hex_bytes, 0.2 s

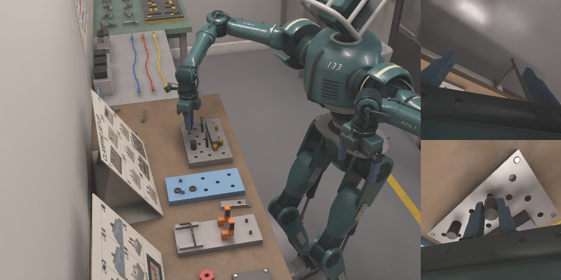R -112 1038 1560, 0 100 0, 31 0 95, 21. L 378 882 1089, 0 100 0, 48 0 -87, 110. Base. Camera 1108, -2 58 81, 100 3 0

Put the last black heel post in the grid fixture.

81A7FE83D800800800E90800800800800800800000800800800
